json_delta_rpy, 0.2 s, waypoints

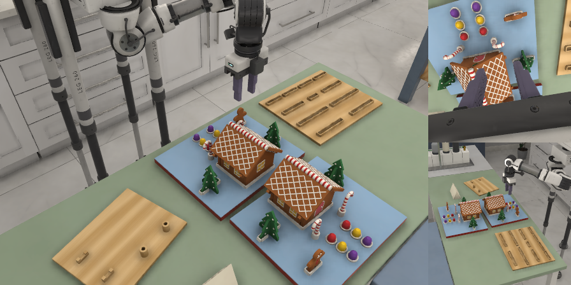R 665 105 200, 0 0 -100, -4 100 0, 42. Base. Camera 1234 -487 781, -56 47 -68, 65 76 0

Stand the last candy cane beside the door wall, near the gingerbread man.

{"done": true}
